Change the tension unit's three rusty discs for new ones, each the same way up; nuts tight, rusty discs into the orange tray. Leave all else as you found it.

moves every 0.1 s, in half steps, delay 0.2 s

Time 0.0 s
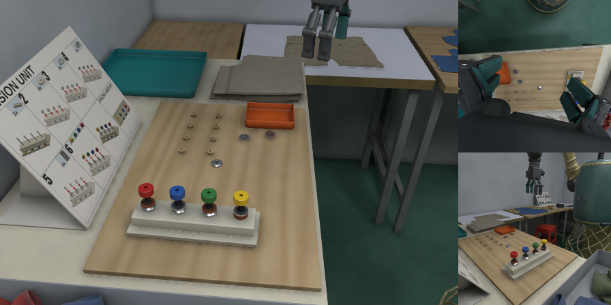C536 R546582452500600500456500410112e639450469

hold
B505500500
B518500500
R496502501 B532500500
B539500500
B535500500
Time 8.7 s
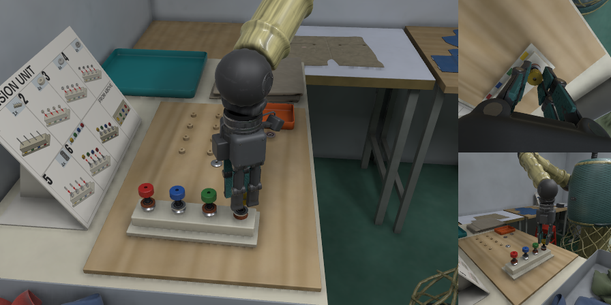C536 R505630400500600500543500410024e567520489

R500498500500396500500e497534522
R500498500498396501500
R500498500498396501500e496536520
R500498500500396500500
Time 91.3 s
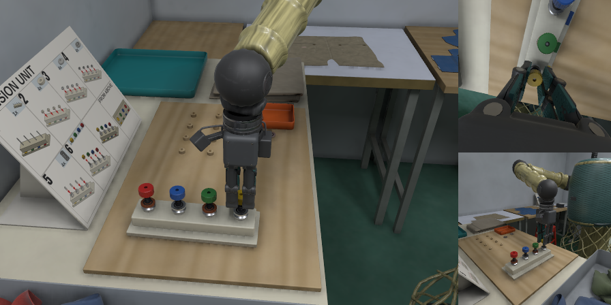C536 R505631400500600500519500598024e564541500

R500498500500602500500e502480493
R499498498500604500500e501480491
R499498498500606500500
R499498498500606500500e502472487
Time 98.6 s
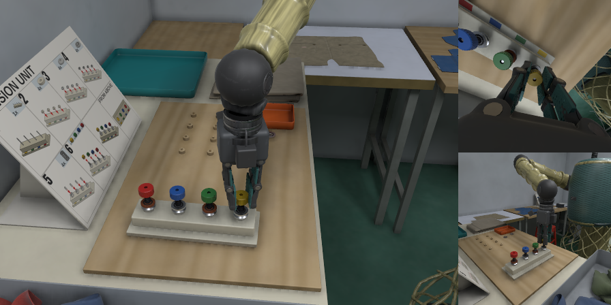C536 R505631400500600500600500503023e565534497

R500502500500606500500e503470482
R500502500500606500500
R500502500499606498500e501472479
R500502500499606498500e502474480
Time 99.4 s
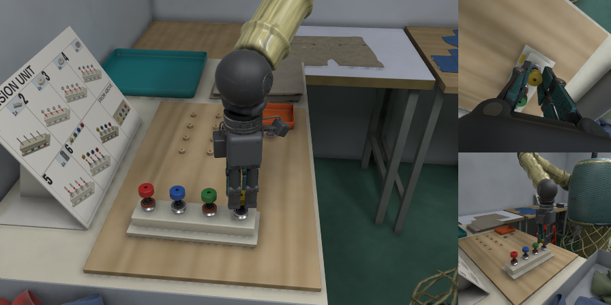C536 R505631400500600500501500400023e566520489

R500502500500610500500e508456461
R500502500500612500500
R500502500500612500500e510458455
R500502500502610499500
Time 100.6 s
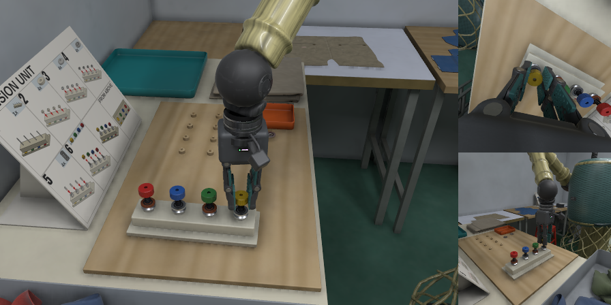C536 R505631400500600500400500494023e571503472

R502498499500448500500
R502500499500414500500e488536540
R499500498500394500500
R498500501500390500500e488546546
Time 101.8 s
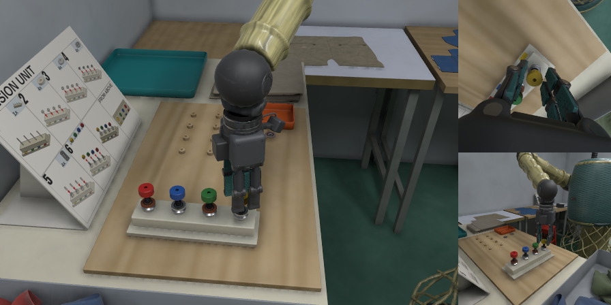C536 R505631400500600500539500408036e566523491

R501500497500396500500e495534516
R500500500501396502500
R500500500500394500500e499528515
R500500500500396500500e496534514
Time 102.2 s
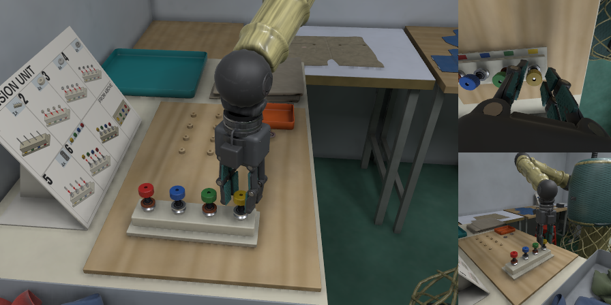C536 R505631400500600500592500462036e565530495

R500502500500396500500
R500500500500396500500e500522513
R502498499500396500500e501524515
R501500502500394500500e500524513
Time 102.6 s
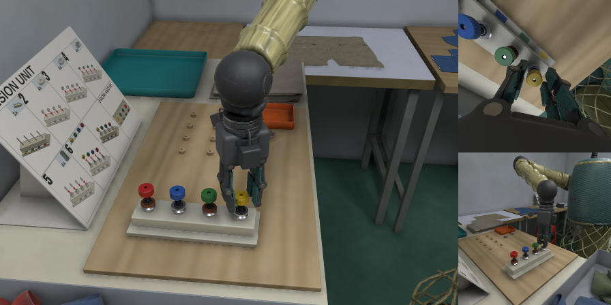C536 R505631401500600500592500538036e565536498

R500500500500394500500e499522509
R499500498500396500500
R499502498500396500500e500518506
R499500498500394500500e497526505
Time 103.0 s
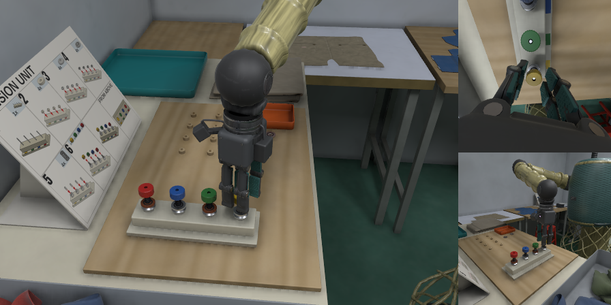C536 R505631401500600500538500592036e564541500

R500500500500396500500
R500500500500428500500e499512503
R502502499500468500500
hold
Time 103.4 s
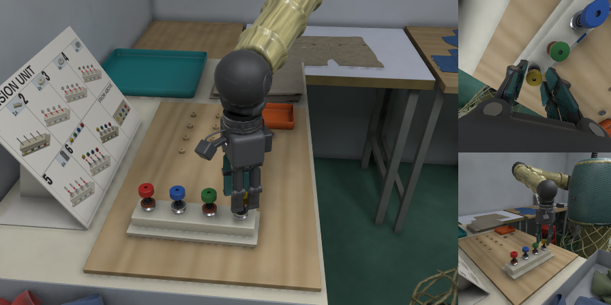C536 R504631401500600500464500593036e564544501

R500498500500500500482
hold
hold
R500500500
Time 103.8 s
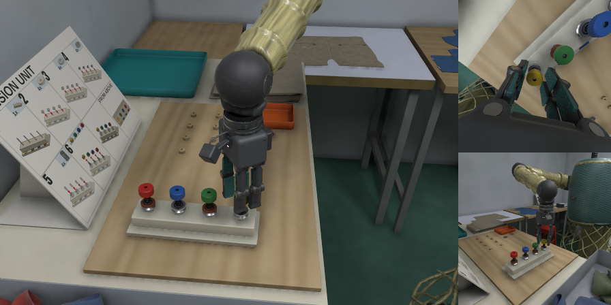C536 R505631400500600500458500591028e564546501

hold
hold
R500500500500544500500e502490499
R500500500500588500500e501486496
R500500500500602500500e501484496
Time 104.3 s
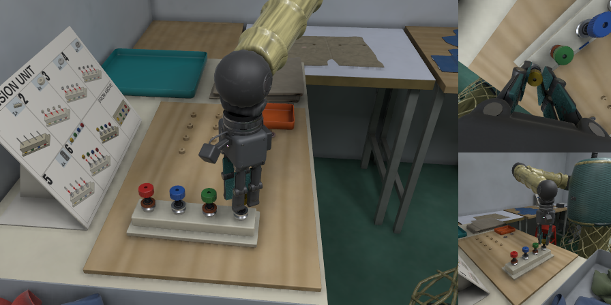C536 R505631400500600500461500592023e564546501

R500500500500604500500e500482494
R500500500500604500500e503478495
R500500500500604500500e502478493
R500500500500606500500e502478493
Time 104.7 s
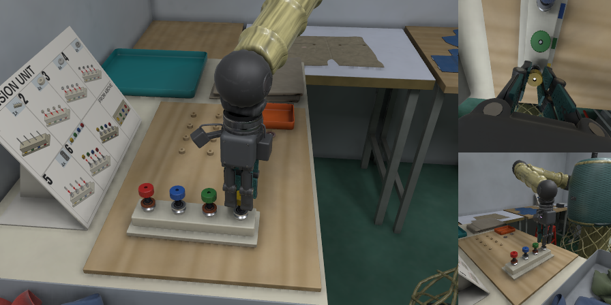C536 R505631400500600500536500593023e564542500

R500500500500604500500e502478493
R500500500500604500500e501480491
R500500500500604500500e501478489
R500500500500604500500e500478487
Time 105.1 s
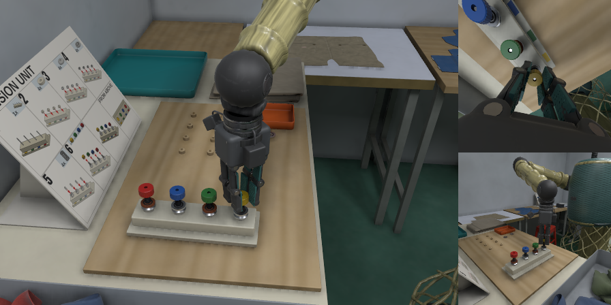C536 R505631400500600500591500541023e565537498

R500500500500604500500
R500500500500606500500e501474485
R500500500500606500500
R500500500500604500500e503470482
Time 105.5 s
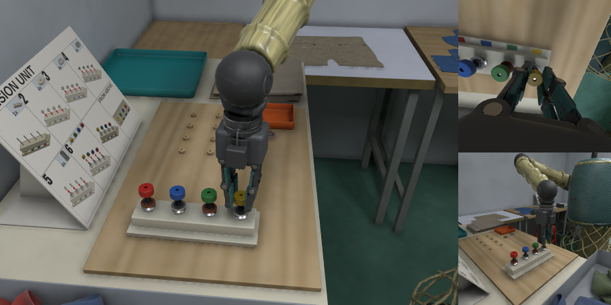C536 R505631400500600500594500465023e565532496

R500500500500604500500
R499500498500606500500e503468478
R499500498500608500500
R499500498500602500500e505466475
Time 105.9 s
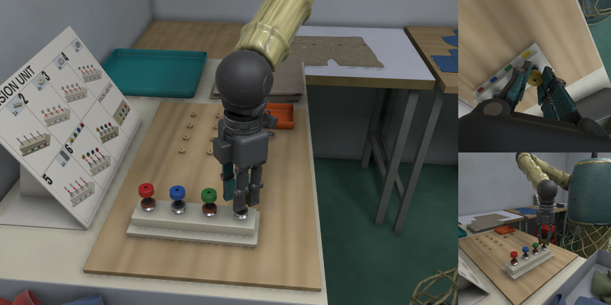C536 R505631400500600500541500409023e566525492

R500500500500588500500
R500500500500574500500e504476480
R500500500500568500500
R500500500500562500500
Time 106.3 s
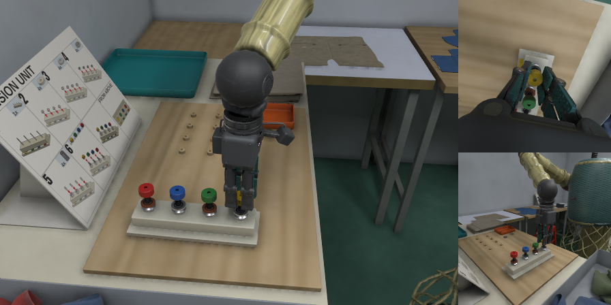C536 R505631400500600500472500404023e567518487

R500500500500546500500e502486487
R500500500500530500500
R500500500500492500500
hold
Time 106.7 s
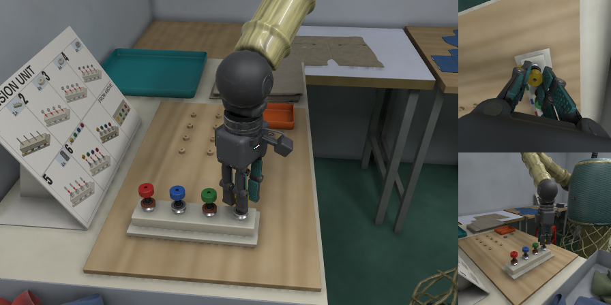C536 R505631400500600500438500422023e568513484

hold
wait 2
R500500500500498500515
R500500500500500500514
R500500500500500500500
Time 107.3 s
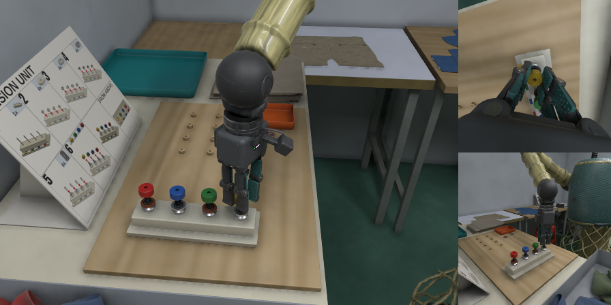C536 R505631400500600500442500419023e568514484

hold
hold
hold
R500484500
R499470498500502500505
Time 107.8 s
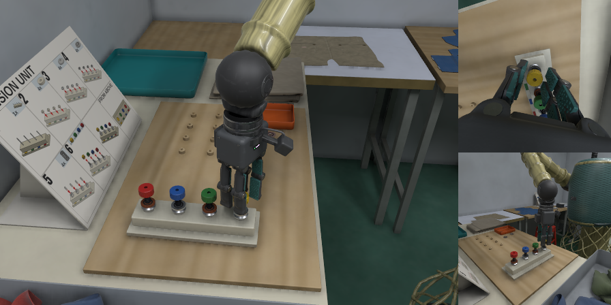C536 R505631400500600500442500418037e568514484

R496464499500520500500
R489470504500542500500e510476491
R472476505499562498500e505482482
R458482506499574498500e500486468
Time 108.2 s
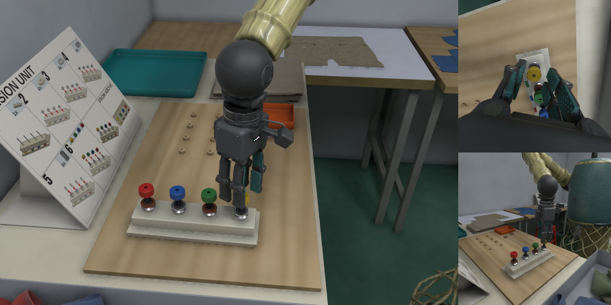C536 R504626400499600500437500422042e569510483

R451488505500582500500e498486461
R456496506501580502500e498490461
R464502506501568502500e497494465
R474510504500552500500e495500472
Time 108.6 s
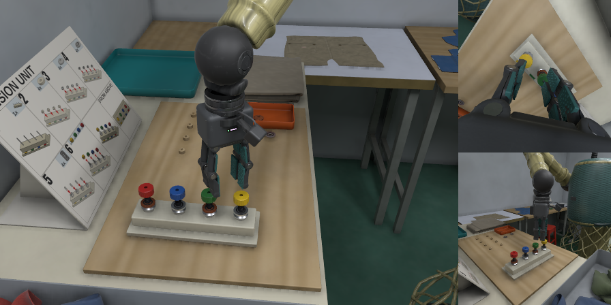C536 R496622402500600500407500464042e570506477

R484510501500532500500e496502482
R494510500
R498506501501502502500
hold
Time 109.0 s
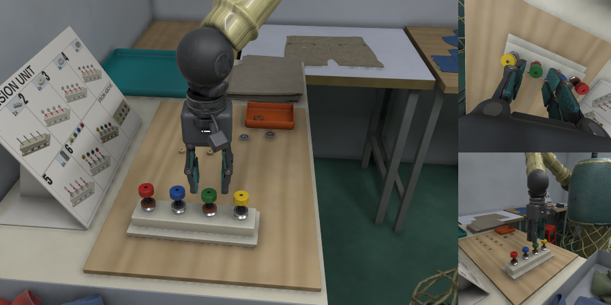C536 R490624402500600500400500504042e569506471

hold
R500514500
R500528500
R499532498
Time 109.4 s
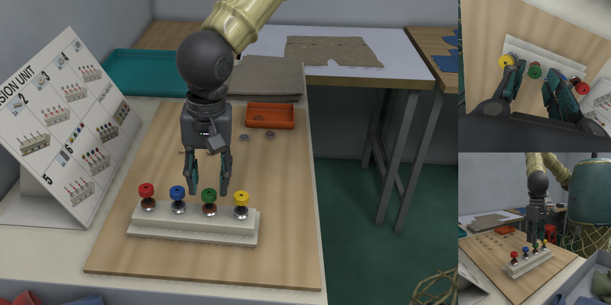C536 R490624402500600500400500505042e568506471

R499524498
hold
R500502500
R500500500500500500476
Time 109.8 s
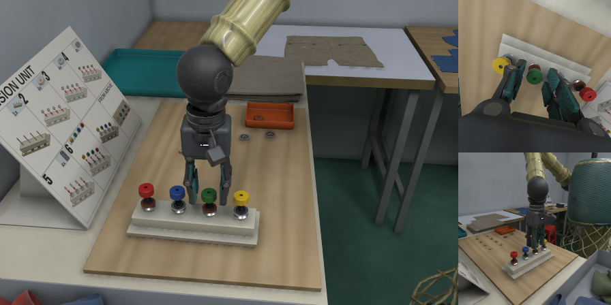C536 R490630402500600500400500505042e567509470

hold
hold
hold
hold
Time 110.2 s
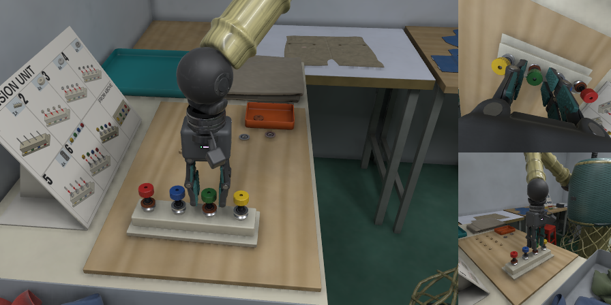C536 R490631402500600500400500505030e567510470

hold
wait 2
R500498500500458500500e495518525
R500498500500414500500
R500498500500396500500e492538545
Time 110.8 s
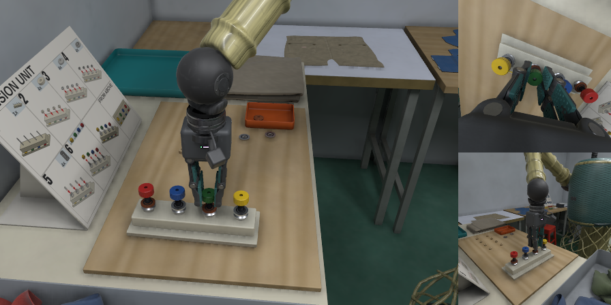C536 R490631402500600500400500501023e567510470

R500498500500396500500
R500498500497398499500e492540540
R500498500499398498500
R500498500499396498500e494540532
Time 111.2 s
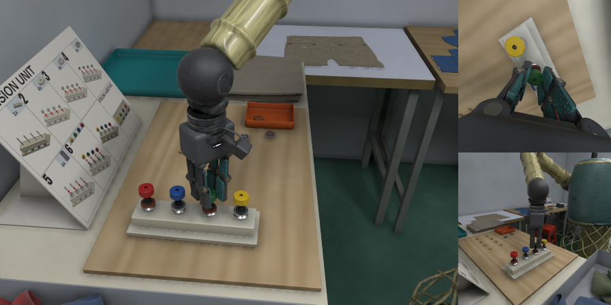C536 R490631402499600500427500432023e565517477

R500496500500398500500
R500496500500396500500e496534527
R500498500500398500500
R500498500499398498500e497534522
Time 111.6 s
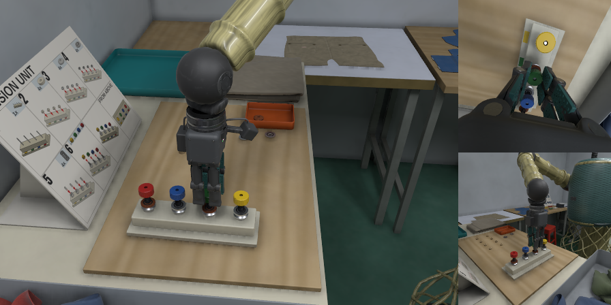C536 R490631402500600500495500400023e564524484

R500496500499398498500
R501496502500396500500e498530520
R501496502500396500500
R501496502500396500500e497530516
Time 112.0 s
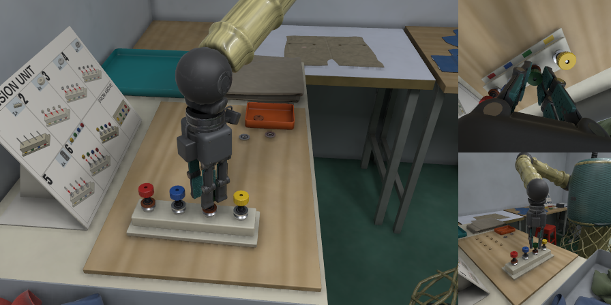C536 R490631402500600500566500425023e563531488

R501496502500398500500
R501496502499396498500e497526511
R501496502499398498500
R501498502500396500500e499522511
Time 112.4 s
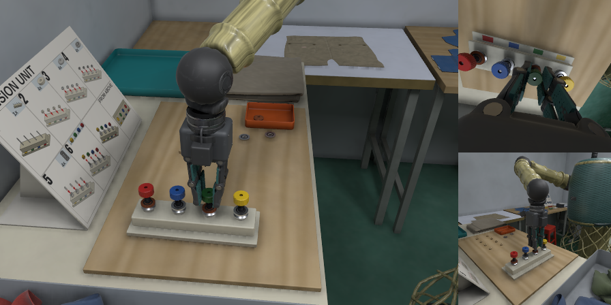C536 R490631402500600500600500492023e562537491

R501498502500398500500
R501498502500396500500e498522507
R501498502500398500500
R501498502500396500500e501516508
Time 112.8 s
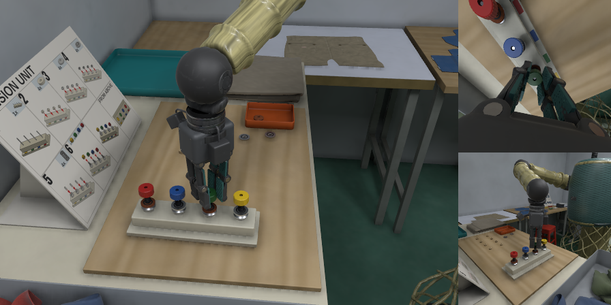C536 R490631402500600500577500564023e562542493

R501498502500398500500e501518510
R501498502500396500500e501518508
R501498502500404500500
R501498502500440500500e502506506
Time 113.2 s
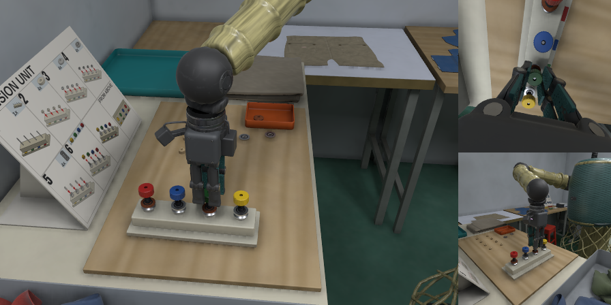C536 R490631402500600500510500599023e562546495

R501498502500478500500
hold
hold
R500500500500500500500
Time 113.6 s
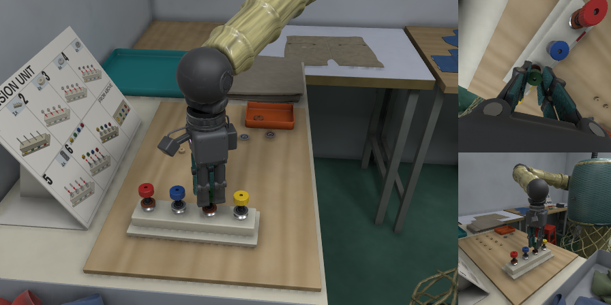C536 R490631402500600500474500596023e562548495

hold
hold
hold
R500500500500500500500
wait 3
R500500500500504500515
R500498500500518500513
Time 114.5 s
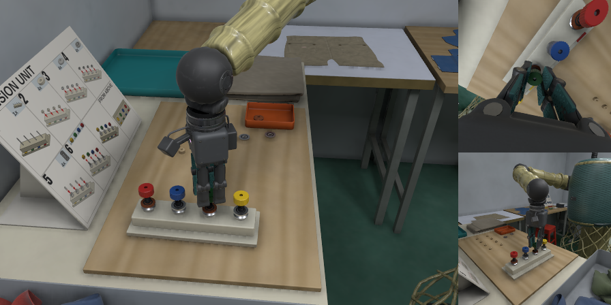C536 R490631402500600500472500596023e562548495

R502496499500534500500
R501498497500564500500e501458485
R501500497500590500500
R502498499500602500500
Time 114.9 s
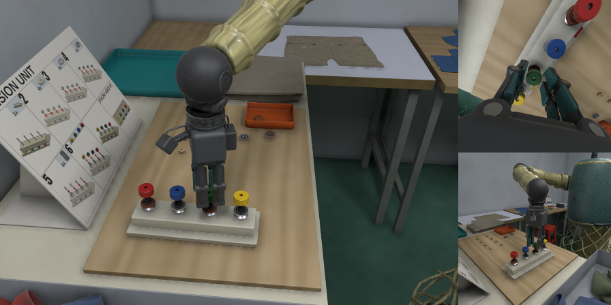C536 R490630402500600500485500599036e562547495

R502500499500604500500e504474492
R500498500500604500500
R499500498500604500500e504478492
R500500500500604500500
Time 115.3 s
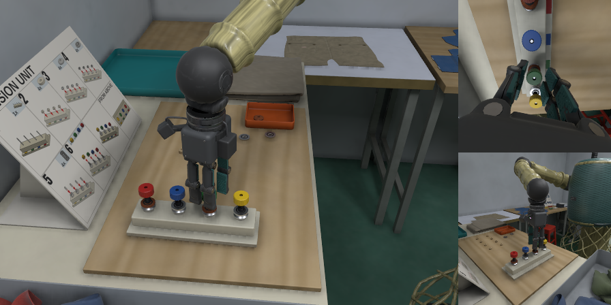C536 R490630402500600501554499584036e562538492

R500500500500604500500e503476489
R500498500500604500500
R502498499500604500500e503472484
R502498499500600500500
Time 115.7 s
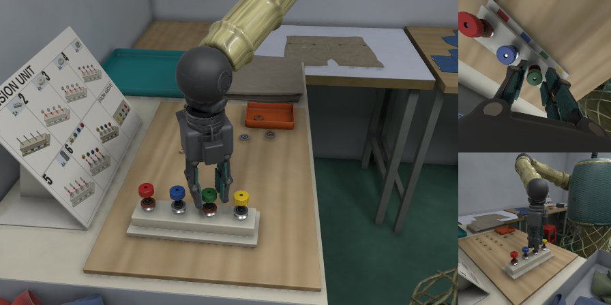C536 R490630402500600500598500522036e563533489

R500500500500594500500e502480487
R498500501500594500500e502488493
R500502500500600500500e503484489
R500500500500606500500e504474480
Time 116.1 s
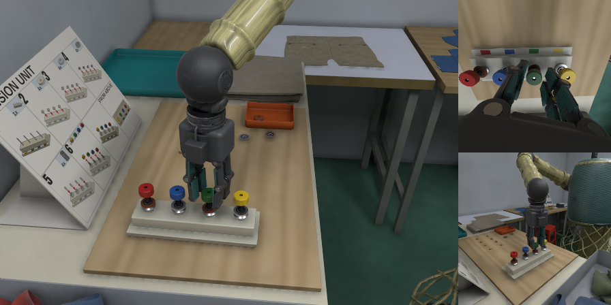C536 R490630402500600500587500450036e564527486

R501498497500608500500
R502498499500608500500e505464471
R500498500500608500500
R498500501500608500500e508464466
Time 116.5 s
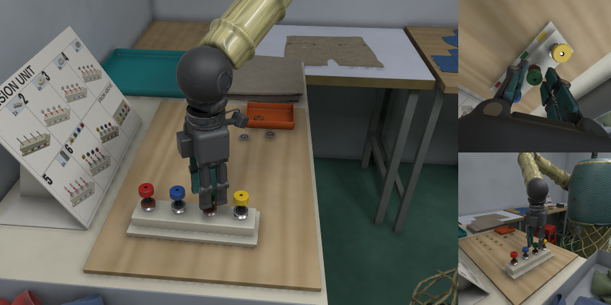C536 R490630402500600500526500403036e564521481

R500498500500608500500
R500498500500610500500e510462461
R500498500500610500500
R501498502500610500500e510466455
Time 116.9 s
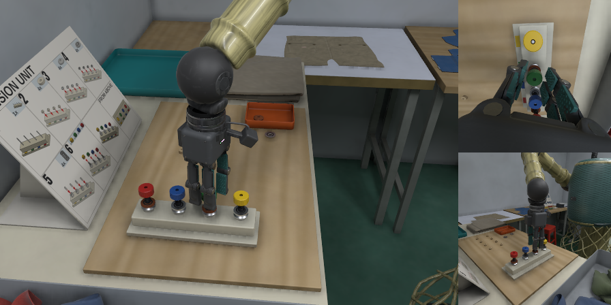C536 R490630402500600500448500415036e566513474

R500498500500608500500
R500498500500594500482e510474459
R499498498500542500500e501498496
R500500500500486500500e492520534
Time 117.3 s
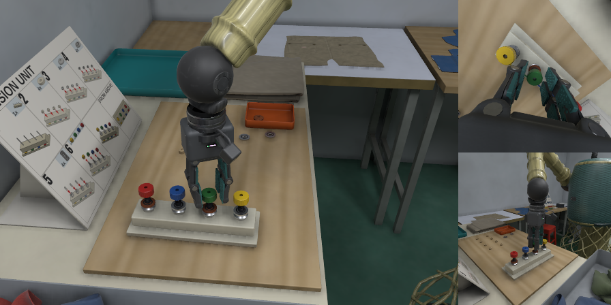C536 R490630402500600500402500480036e569505464

R500502500500436500500
R500502500500406500500e487538551
R500502500499394498500
R500502500499390498500e489544550
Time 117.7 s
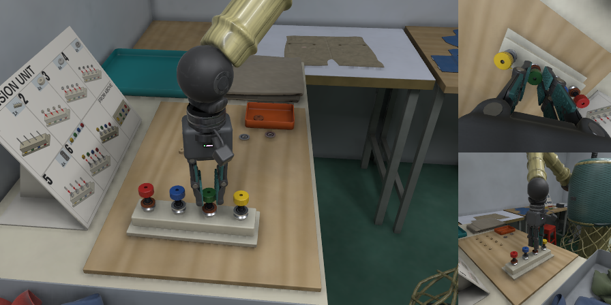C536 R490630402500600500402500479023e568507467

R500502500497392499500
R500502500499392498500e491544543
R500502500500392500500
R500502500500390500500e492542534
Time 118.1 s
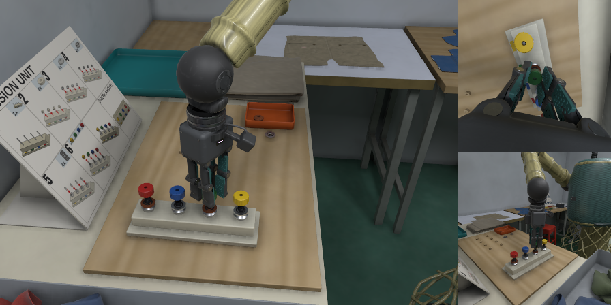C536 R490630402500600500445500416023e566515476

R500502500500390500500
R500502500499392498500e495540531
R500502500499392498500
R500502500499394498500e495538523
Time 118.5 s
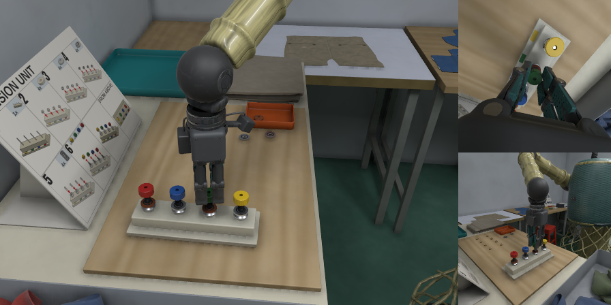C536 R490630402500600500522500402023e564523483

R500502500500398500500e497524516
R500502500498404501500
R500502500500400500500
R500502500500396500500e497530516
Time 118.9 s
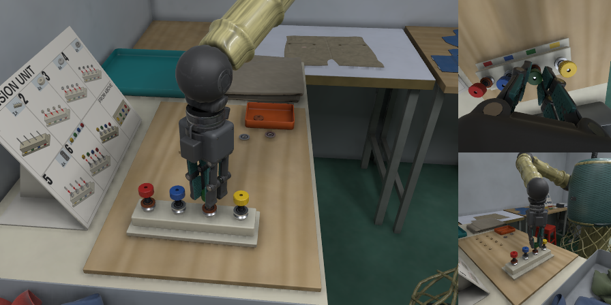C536 R490630402500600500584500445023e563529487

R500502500499394498500
R500502500499394498500e499530515
R500502500500392500500e496534514
R500502500500392500500
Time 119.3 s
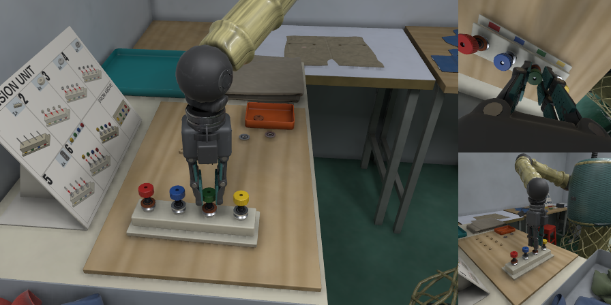C536 R490630402500600500599500517023e563534490

R500502500500392500500e497528509
R500504500500394500500
R500504500500392500500e499524511
R500504500500394500500
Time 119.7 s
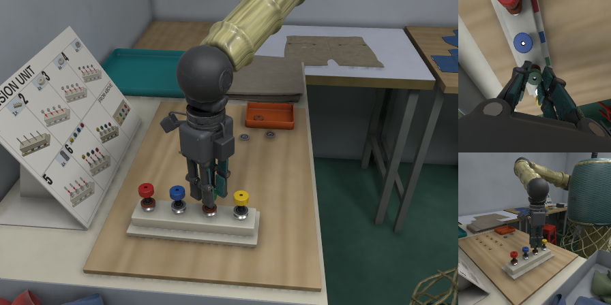C536 R490630402500600500557500582023e562540492

R500504500500430500500e497522505
R500504500500470500500
hold
hold
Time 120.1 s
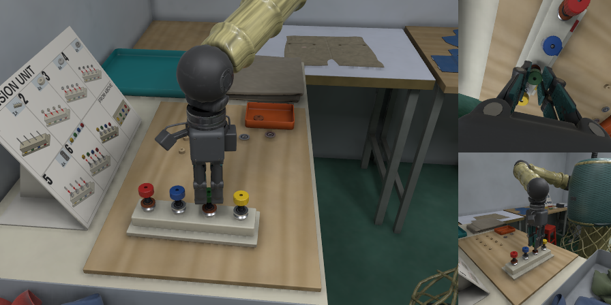C536 R490630402500600500491500600023e562543494

R500500500
hold
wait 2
R500500500500502500515
R500502500500514500513
